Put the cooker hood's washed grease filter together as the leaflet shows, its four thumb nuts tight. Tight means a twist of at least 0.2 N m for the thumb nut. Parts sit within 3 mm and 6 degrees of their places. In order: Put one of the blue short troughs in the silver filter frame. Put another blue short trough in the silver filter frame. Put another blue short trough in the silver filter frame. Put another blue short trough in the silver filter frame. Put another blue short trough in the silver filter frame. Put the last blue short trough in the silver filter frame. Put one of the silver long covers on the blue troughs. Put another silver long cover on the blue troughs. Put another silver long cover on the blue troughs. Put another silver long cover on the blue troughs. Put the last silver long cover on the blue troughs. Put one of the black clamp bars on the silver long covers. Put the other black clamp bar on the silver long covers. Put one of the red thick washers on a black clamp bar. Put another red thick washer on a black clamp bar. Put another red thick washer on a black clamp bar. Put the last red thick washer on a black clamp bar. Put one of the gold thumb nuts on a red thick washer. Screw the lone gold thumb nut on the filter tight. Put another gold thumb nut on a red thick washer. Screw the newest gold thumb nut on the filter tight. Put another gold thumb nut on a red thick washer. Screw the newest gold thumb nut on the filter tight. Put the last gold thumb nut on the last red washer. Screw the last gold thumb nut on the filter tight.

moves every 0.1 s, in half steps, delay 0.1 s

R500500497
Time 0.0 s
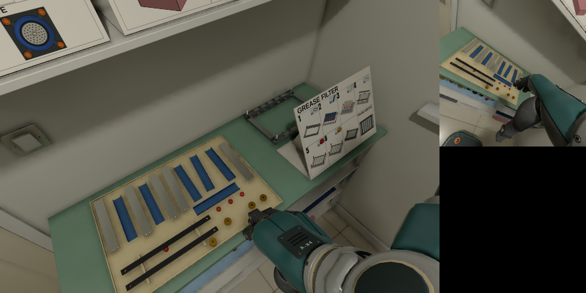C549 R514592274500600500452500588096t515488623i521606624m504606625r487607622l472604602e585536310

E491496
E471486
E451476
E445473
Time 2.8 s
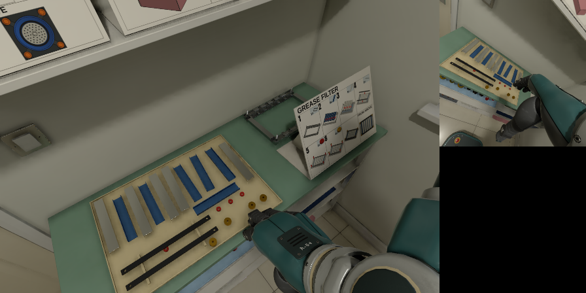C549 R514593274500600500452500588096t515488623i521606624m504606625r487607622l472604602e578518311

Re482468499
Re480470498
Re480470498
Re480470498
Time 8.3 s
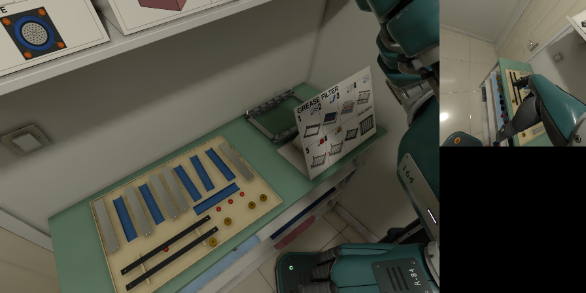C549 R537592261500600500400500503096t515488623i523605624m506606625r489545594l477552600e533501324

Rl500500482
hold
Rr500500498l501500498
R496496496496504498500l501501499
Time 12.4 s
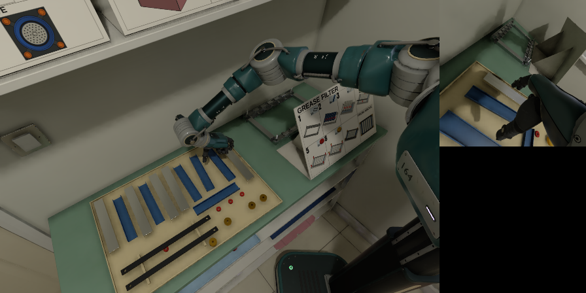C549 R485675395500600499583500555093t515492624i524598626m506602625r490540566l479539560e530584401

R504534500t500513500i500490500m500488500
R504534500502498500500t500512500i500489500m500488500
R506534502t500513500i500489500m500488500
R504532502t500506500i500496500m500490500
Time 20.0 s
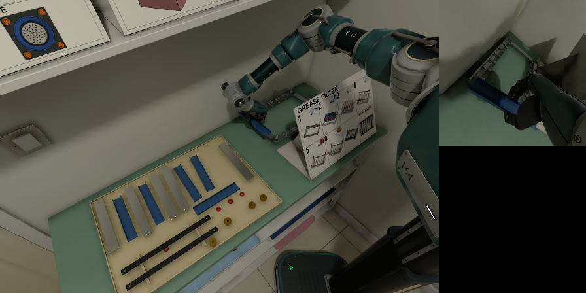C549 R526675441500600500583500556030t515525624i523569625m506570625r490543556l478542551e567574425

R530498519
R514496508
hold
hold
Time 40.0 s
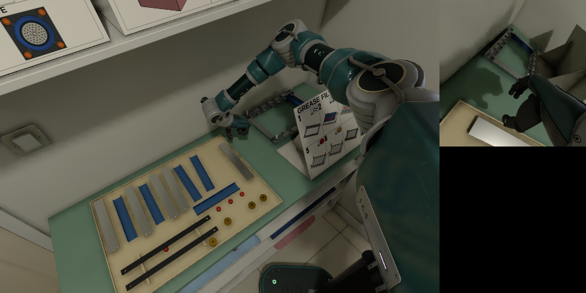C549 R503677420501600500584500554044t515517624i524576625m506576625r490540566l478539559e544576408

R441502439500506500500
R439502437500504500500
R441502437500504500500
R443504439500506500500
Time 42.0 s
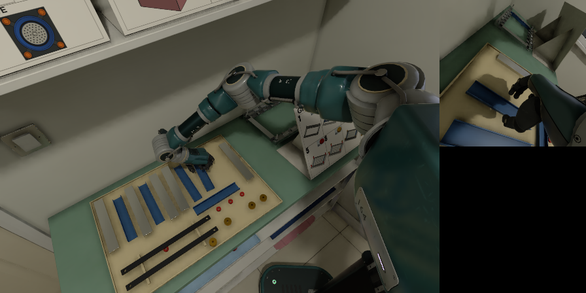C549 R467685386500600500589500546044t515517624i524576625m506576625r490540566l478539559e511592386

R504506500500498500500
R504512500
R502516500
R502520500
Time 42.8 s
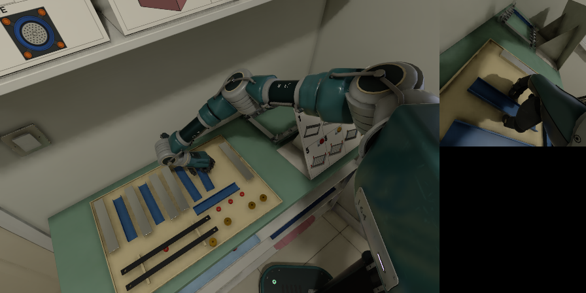C549 R467691387500600500589500546044t515517624i524576625m506576625r490540566l478539559e510595384

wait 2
Rt500505500i500495500m500495500
Rt500511500i500490500m500489500
Rt500508500i500492500m500492500
Rt501503499i499500500m500499499r500500499l501500500
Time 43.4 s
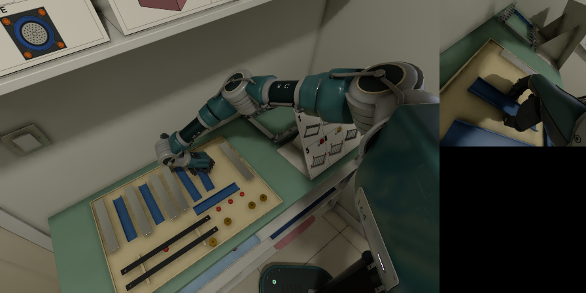C549 R467691386500600500589500547035t515522624i524572625m506571625r490540566l478539559e510595383

Rt501508498i499499499m500498498r500500497l501500498
Rt501514497i499496499m500495498
Rt501512498i500494499r500500497l501500497
Ri500493499m500493498r500500497
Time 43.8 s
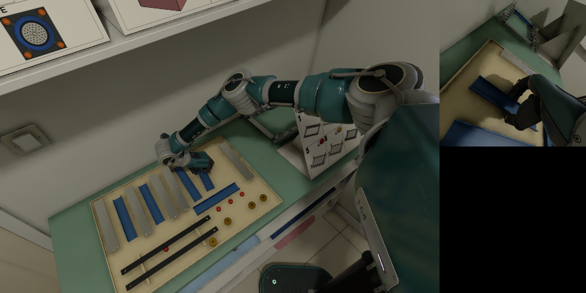C549 R467691386500600500589500547030t515525624i523571625m506570625r490540564l479539558e510595383

Rt500511498i500492499m499492498l501500498
Rt500512497r500500497l500500498
Rl500500498
hold
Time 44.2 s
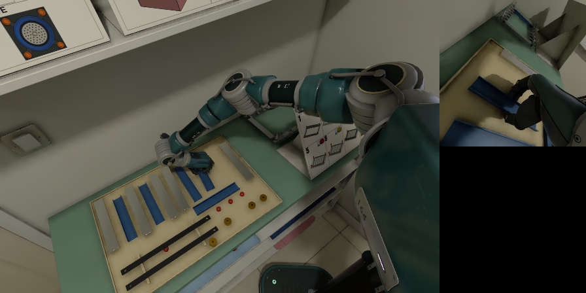C549 R467691386500600500589500547029t515525624i524569625m506569625r490540560l479539555e510595383

Rt501514497i499494499r500501497l500501498
R504490500
R506476502
R510458508t501513497r500501499l500501499
R518442518
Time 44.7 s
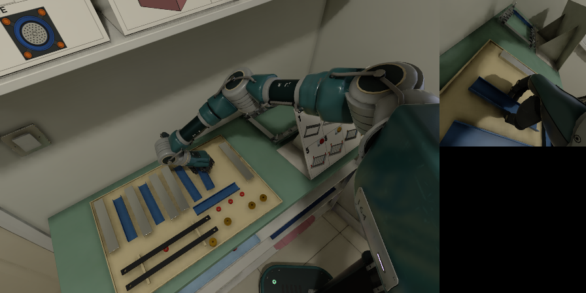C549 R467689387500600500589500547029t515525624i523569626m506569625r490541557l479540552e511594385

R531444531500498498500
R545464543500496498500r500501499l500501499
R557484551500496500500
R563492555500496500500
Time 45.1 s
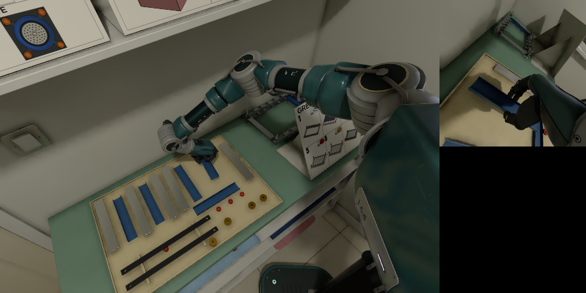C549 R473679393500600500588500548029t515525624i523569626m506569625r490542557l478542551e518587394

R565494555500496500500
R565494553500496500500
R565494553500494500500
R563492555
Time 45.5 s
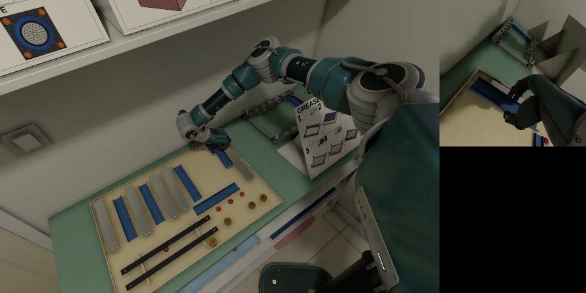C549 R487678405500600500586500550029t515525624i523569626m506569625r490542556l478542551e530582402

R561494555502496500500
R563494555502496500500
R563496553500494500500
R563496553500494500500
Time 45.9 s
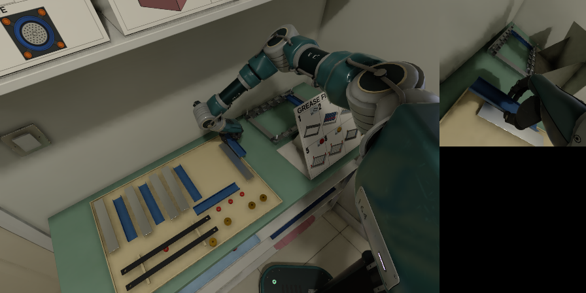C549 R500677417500600500584500554029t515525624i523569626m506569625r490542556l478542551e542577408

R563496553
R563496553500498500500
R563496551500498500500
R565500549t500513497m500494498r499501499
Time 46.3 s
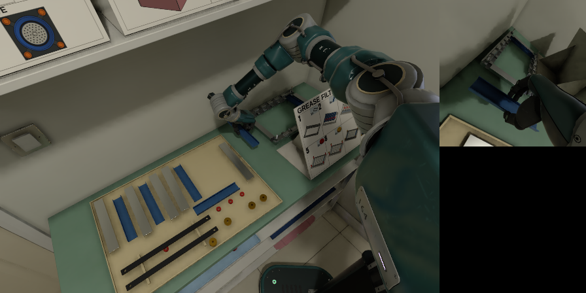C549 R513677429500600500583500556029t515525624i523569626m506569625r490542556l478542551e552573411

R567500548
R569500550
R569500550
R569502546
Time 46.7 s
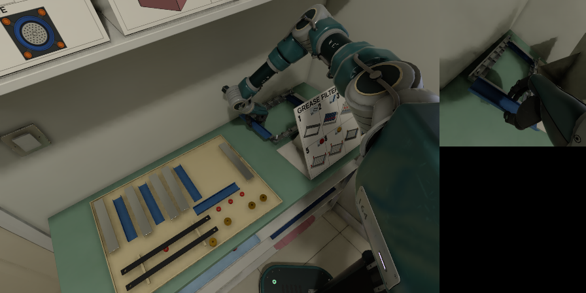C549 R527677440500600500582500557029t514525624i523569626m506569625r490543556l478542551e561568412

R569500546
R569500546
R569498546
R569498546
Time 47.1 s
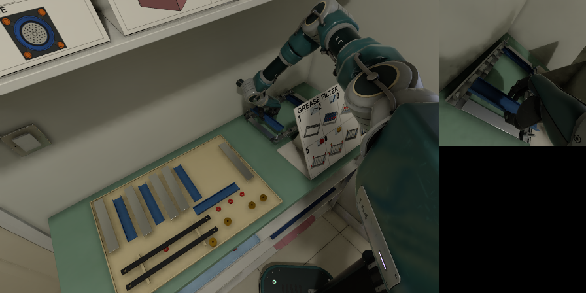C549 R541678450500600500582500557029t514525624i523569626m506569625r490543556l478542551e567564412

R569498546
R567498546
R567500546
R567502546
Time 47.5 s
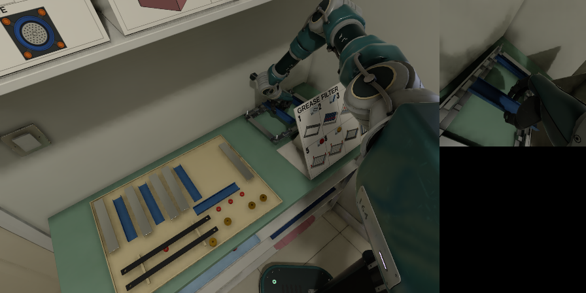C549 R556678461500600500582500557029t514525624i523569626m506569625r490543556l478542551e570562412

R567504546
R567504544
R563514541
R557528537
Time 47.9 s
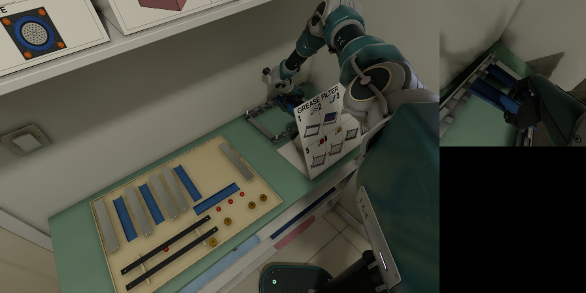C549 R570679471500600500582500557029t514525624i523569626m506569625r490543556l478542551e570563412

R541534529
R520528514
R506518500
hold
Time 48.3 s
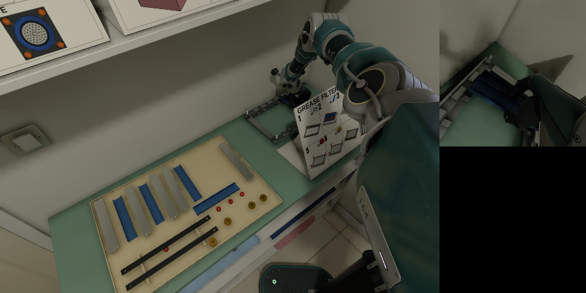C549 R579686478500600500582500557029t514525624i523569626m506569625r490543556l478542551e565571412

hold
R502496496
hold
hold
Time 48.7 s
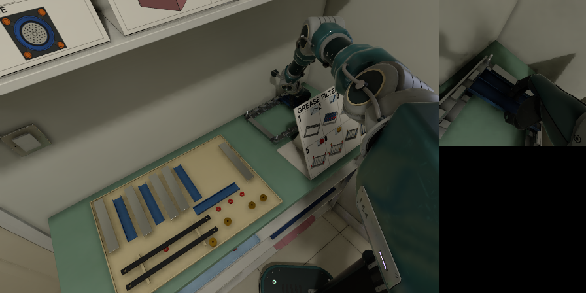C549 R579687478500600500582500557029t514525624i523569626m506569625r490543556l478542551e564573412

R494496494500498500500
R492498492
R494500492
R496502494
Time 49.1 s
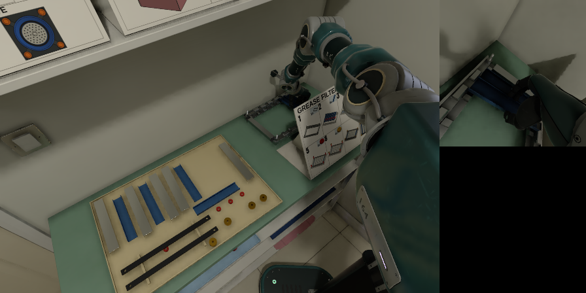C549 R579687478500600500582500557029t514525624i523569626m506569625r490543556l478542551e564573412

hold
hold
hold
R500498494
hold
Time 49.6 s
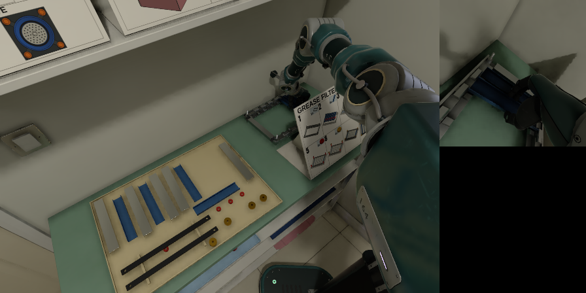C549 R578688478500600500582500557029t514525624i523569626m506569625r490543556l478542551e563573412

hold
R500498494
R500500494
Rt502513497i499493498
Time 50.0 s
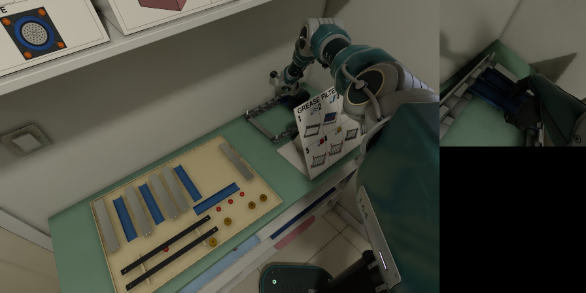C549 R578688478500600500582500557029t514525624i523569626m506569625r490543556l478542551e563574412

R500500496
hold
R500500494
hold
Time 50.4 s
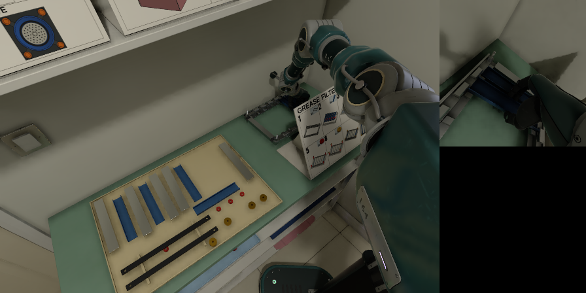C549 R578689478500600500582500557029t514525624i523569625m506569625r490543556l478542551e563574411

R500498496
R500498496
R500500494
R500500496
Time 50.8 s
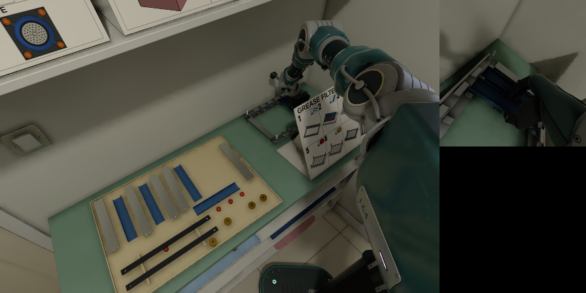C549 R578689478500600500582500557029t514525624i523569625m506569625r490543556l478542551e563575411

R500500496
hold
R500496494
hold
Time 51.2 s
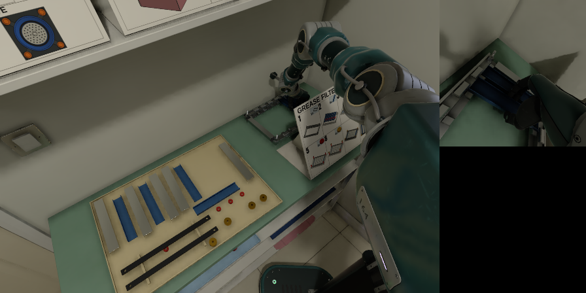C549 R578690478500600500582500557029t514525624i523569625m506569625r490543556l478542551e562576411

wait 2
R500496496
hold
Rt501507498i500496499m500497499
Rt500501500i500499500m500499500
Rt500499500i500501500m500501500
R500498494t500499500i500502500m500502500
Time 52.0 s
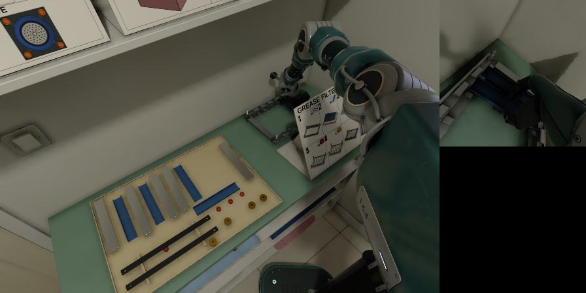C549 R578690478500600500582500557030t514524624i523569625m506569625r490543556l478542551e563575411

Ri500502500
Rm500502500
hold
R500496496m500502500
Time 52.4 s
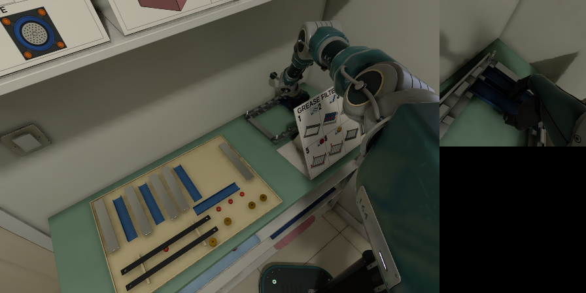C549 R578690478500600500582500557033t514523624i523571625m506570625r490543556l478542551e563575411

Ri500502500
Ri500501500m500502501
Rm500502501
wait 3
R500494494
R500488494m500503501
R500480496i500499500
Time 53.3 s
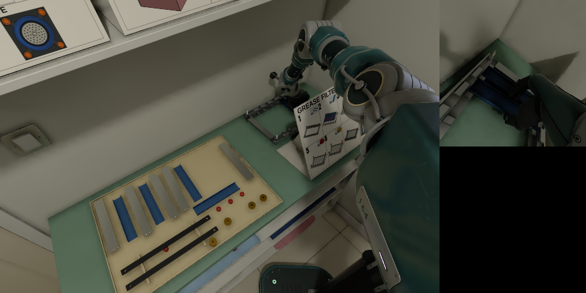C549 R578689478500600500582500557034t514523624i523572625m506572625r490543556l478542551e563575411

R500474494t501499500i500499500m500499500r500498504l501498503
R500474494i501500500r500499503l501497504
R500478494i500501500r500498507l500499504
R498486494i500501500r500499504l500499502
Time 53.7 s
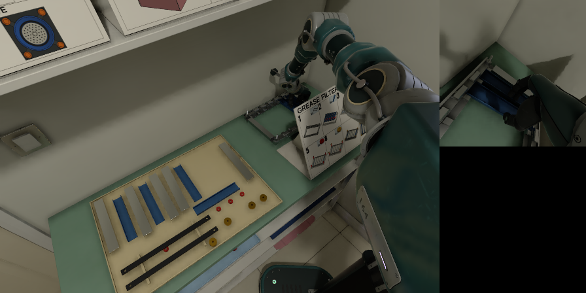C549 R578684478500600500582500557034t515522624i524571625m506572626r490541559l479540554e565570412

Rl500500502
Rr500500502
Rl500500502
R500498496r500500502
Rr500500502l500500502
R496490492t500497500i500503500m500503499r500500502
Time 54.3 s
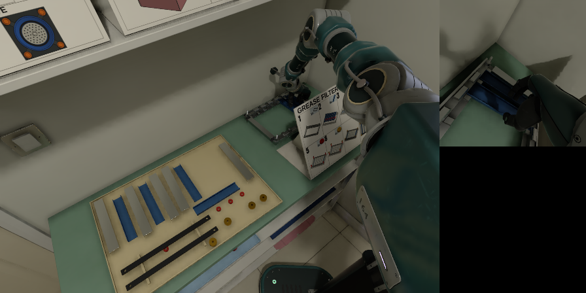C549 R578684478500600500582500557035t515522624i523572625m506572626r490540564l478540557e566569412

R488478486
R473472473m500502500l501499501
R455472459
R441480447
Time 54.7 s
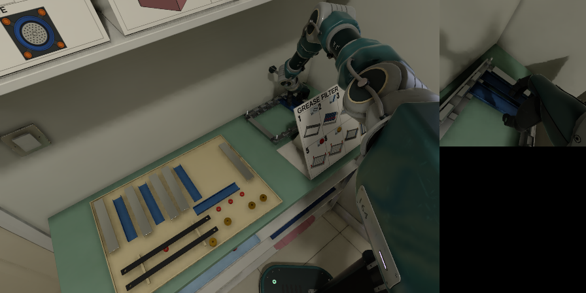C549 R575680475500600500582500557040t515519624i523575625m506575625r490540566l478539559e568565412

R431490442
R427496440500500500500
R427498440
R427498442
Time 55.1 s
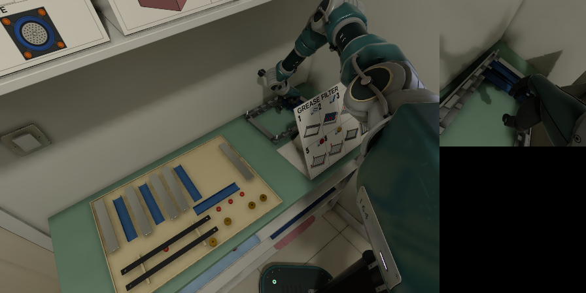C549 R561677464500600500582500557040t515519624i523575625m506574625r490540566l479539559e571561412

R425498442
R423498442
R423498442
R427498442
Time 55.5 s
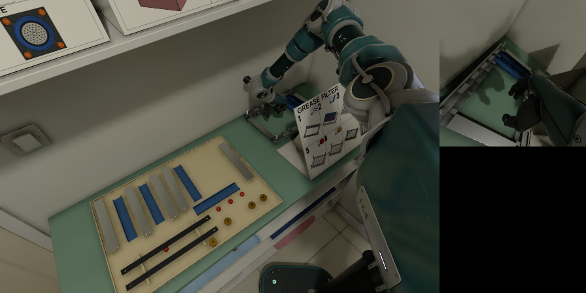C549 R545677452500600500582500557040t515519624i523575625m506574625r490540566l479539559e568563412

R427498440
R427496442
R427496444
R429498444500502500500
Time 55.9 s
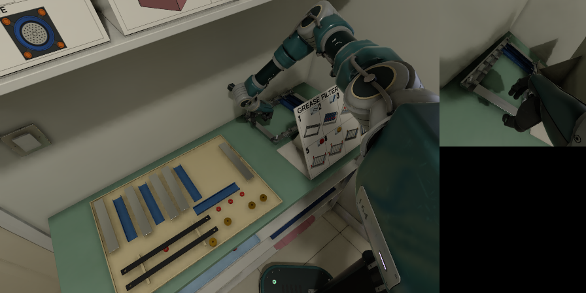C549 R529677440500600500582500557040t515519624i523575625m506574625r490540566l479539559e562568412

R431498442
R431498440e450526491
R433502438
R431504436
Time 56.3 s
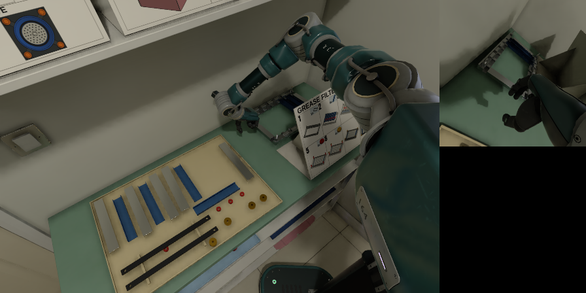C549 R513676429501600500582499557040t515519624i523575625m506574625r490540566l479539559e553573411

R435506435
R434504433
R436502431
R436500431
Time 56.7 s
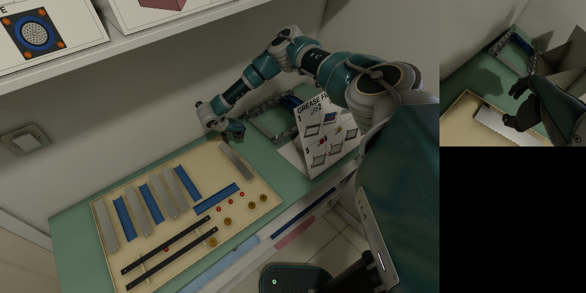C549 R498678415501600500582499557040t515519624i523575625m506574625r490540566l479539559e542580407

R437500435
R435502437500502500500
R433504436
R431504436
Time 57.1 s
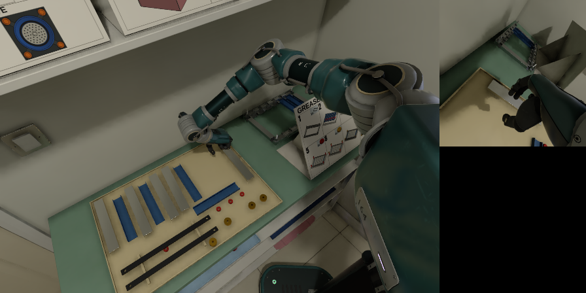C549 R484678402501600500583499556040t515519624i523575625m506574625r490540566l479539559e529585401

R433504436
R435504435
R435504435
R435508437
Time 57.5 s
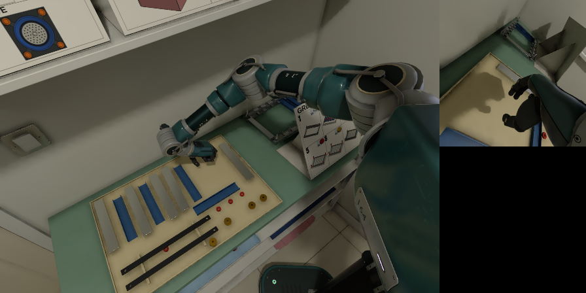C549 R469679388501600500583499556040t515519624i523575625m506574625r490540566l479539559e516591391

R437514441
R449518451
R467520467
R486516482
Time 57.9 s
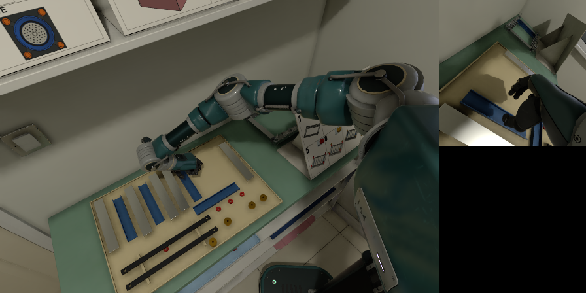C549 R455682377501600500583499556040t515519624i523575625m506574625r490540566l479539559e504595377

hold
hold
hold
hold
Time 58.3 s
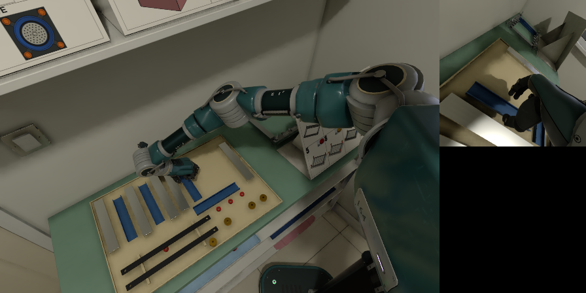C549 R453685375501600500583499556040t515519624i523575625m506574625r490540566l479539559e502597373

R502500496
R504502496
R506504498500502502500
R506508500
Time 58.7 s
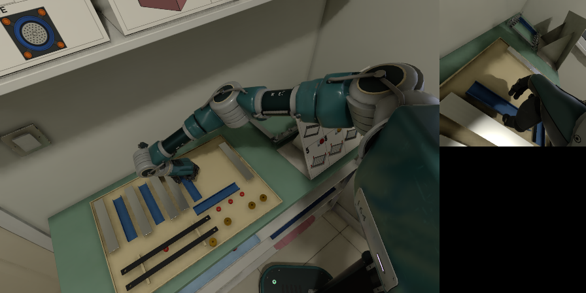C549 R453685374500600500583500556040t515519624i523575625m506574625r490540566l479539559e502597373

R504510498
R504510498
R502508498
R502510498
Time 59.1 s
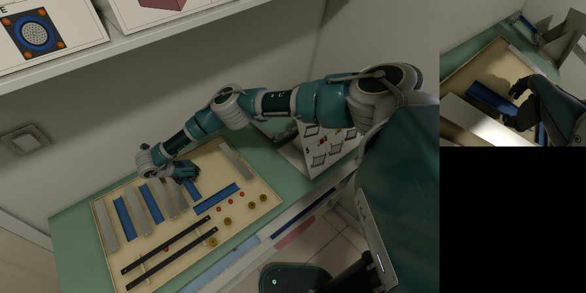C549 R454688375500600500583500555040t515519624i523575625m506574625r490540566l479539559e503598372

R502510498
R504510500
R504508498
R504506498
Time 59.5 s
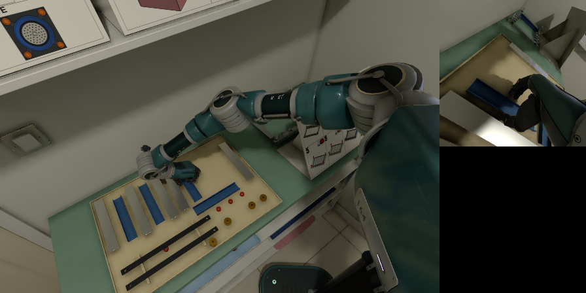C549 R454690375500600500583500555040t515519624i523575625m506574625r490540566l479539559e502600371

R502502498
R502500498
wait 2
Rt500503500i500497500m500497500
Rt500505500i500492500m500495500
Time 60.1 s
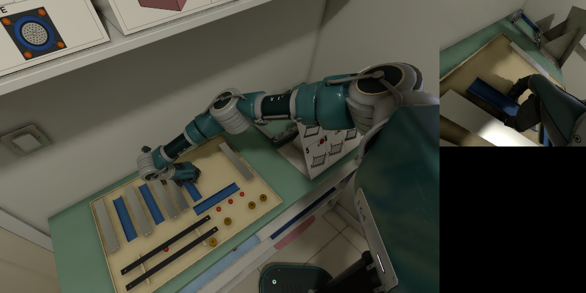C549 R454691375500600500583500555040t515519624i523575625m506574625r490540566l479539559e502600370

Ri500490500m500495500
Rt500504500i500496500m500495500
Rt500499500i500501500m500495500
Rt501503499i500498499m500499499
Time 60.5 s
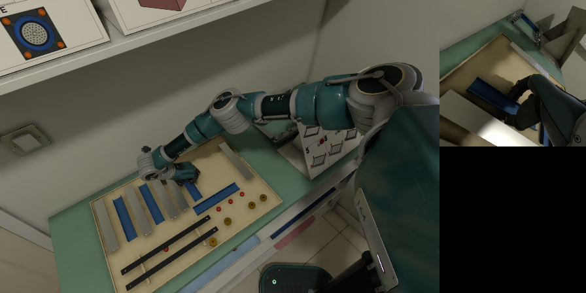C549 R454691375500600500583500555032t515522624i524568626m506569625r490540566l479539559e502600370

Rt501509499i500495499m500498499r500500498l500501499
Rt501515497i499492499m500496498r500500497l501500497
Rt501515497m500494498l501500497
Ri499491498m500493498r500500497l501500497
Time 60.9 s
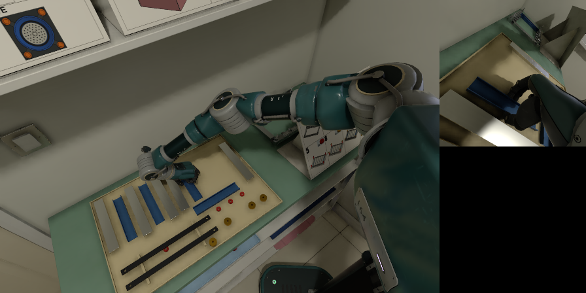C549 R454691375500600500583500555030t515523624i524568626m506568625r490540564l479539557e502600370

Rt501514497r500500497
Rl500500498
Rr500500497l500500498
hold
Rr500501497l500501498
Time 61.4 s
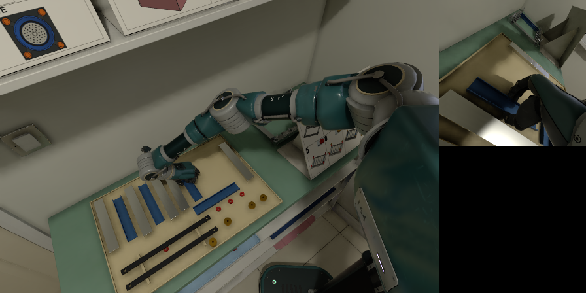C549 R454691375500600500583500555029t515523624i524567625m506568625r490540560l479539554e502600370

R502494498
R504482500
R506464504r500501498l500501499
R512446512
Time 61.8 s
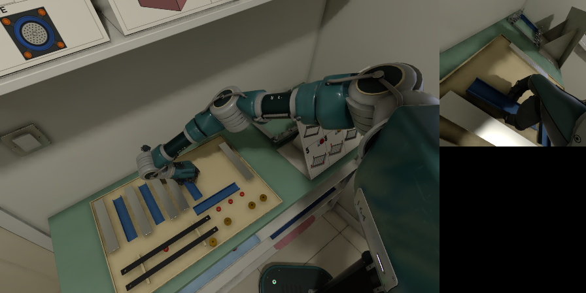C549 R454689375500600500583500555029t515523624i524567625m506568625r490541558l479540552e502599371

R523438523
R539454537r500502499l500501499
R553478545
R559492551
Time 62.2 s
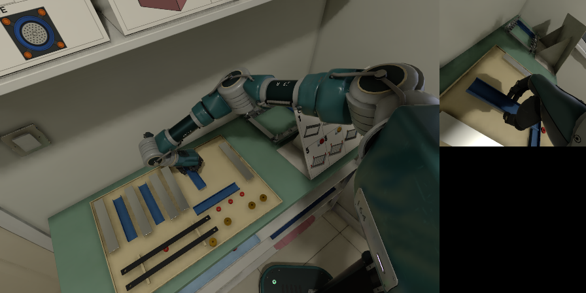C549 R460679381499600500583500555029t515523624i524567625m506568625r490542556l478542551e508593382

R561494553
R563496553
R563496551500498500500
R563496551
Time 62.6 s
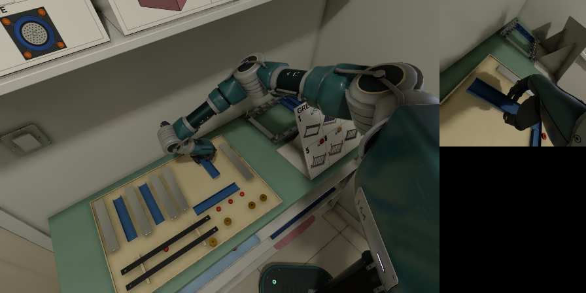C549 R473678393499600500583500555029t515523624i524567625m506568625r490543556l478542551e519589393

R563496553
R561496555
R561496555
R561496553
